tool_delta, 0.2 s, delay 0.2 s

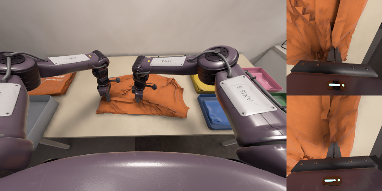R -43 592 370, -14 98 -13, -2 -14 -99, 2. L -242 590 379, 0 97 -26, 5 -26 -96, 2. Base. Head 0 55. Camera 648, -1 82 57, 100 1 0

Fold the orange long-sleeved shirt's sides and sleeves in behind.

R502487517494497506498 L500486516491500493498 B500500500
